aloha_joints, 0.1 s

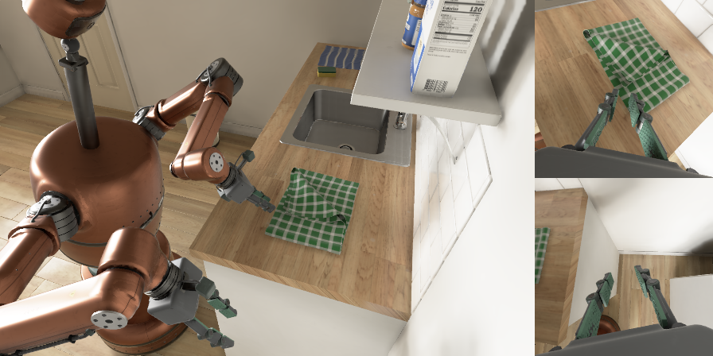R joints 109 88 -67 82 -77 84 4, 709 -364 1044, 46 14 -88, 30 -95 0, 49. L joints 138 38 -93 104 97 -100 -48, 658 34 989, 43 43 -80, 70 -71 0, 25. Torso joints 178. Camera 895 -621 1721, -25 70 -67, 95 33 -1
[2.405, 0.672, -1.630, 1.817, 1.684, -1.744, -0.830, 0.18, 1.899, 1.541, -1.168, 1.425, -1.347, 1.468, 0.074, 0.36, 0.178]

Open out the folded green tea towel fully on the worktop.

[2.370, 0.778, -1.630, 1.842, 1.612, -1.686, -1.008, 0.36, 1.912, 1.519, -1.173, 1.427, -1.360, 1.480, 0.137, 0.36, 0.178]
